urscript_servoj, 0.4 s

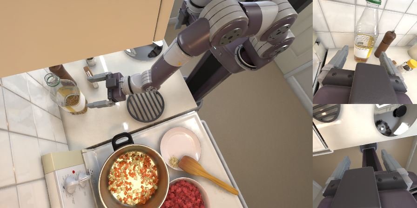R joints -42 9 7 124 0 39 42, 287 12 224, 0 0 -100, 0 -100 0, 94. L joints -3 50 24 81 -17 -46 8, 696 109 151, 91 -26 -33, -27 -96 0, 94. Torso joints 829. Camera 643 380 706, -26 -25 -93, -91 38 16
servoj([-0.7283, 0.1654, 0.1272, 2.1708, -0.0019, 0.6778, 0.7297]) # right
rq_move(0) # right
servoj([-0.0551, 0.8670, 0.4115, 1.4126, -0.2888, -0.8027, 0.1333]) # left
rq_move(0) # left
set_torso([0.829])

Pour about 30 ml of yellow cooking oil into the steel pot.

servoj([-0.7297, 0.1640, 0.1273, 2.1725, -0.0013, 0.6779, 0.7306]) # right
servoj([-0.0840, 1.2339, 0.2862, 1.0105, -0.2547, -0.7838, 0.1447]) # left
